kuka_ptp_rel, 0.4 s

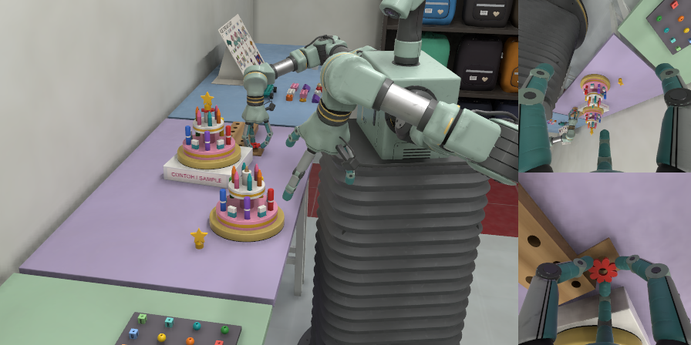R joints 62 84 -78 105 -123 89 71, 362 -508 35, 0 0 -100, -25 97 0, 36, tips 0 -26 147, 22 13 146, -22 13 146. L joints 21 102 6 117 -86 107 51, 323 379 342, 17 -39 -91, 61 76 -21, 142, tips 0 82 147, 71 -41 147, -71 -41 147. Torso joints 330. Base. Camera 511 1413 831, -8 -90 -43, -100 8 1

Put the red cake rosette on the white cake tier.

R: PTP_REL {A1 10.61, A2 -6.24, A3 4.94, A4 12.27, A5 -5.49, A6 21.47, A7 -7.98}
R: GRIP(20.9)
L: PTP_REL {A1 -0.25, A2 0.06, A3 0.12, A4 -0.06, A5 0.07, A6 -0.12, A7 -0.01}
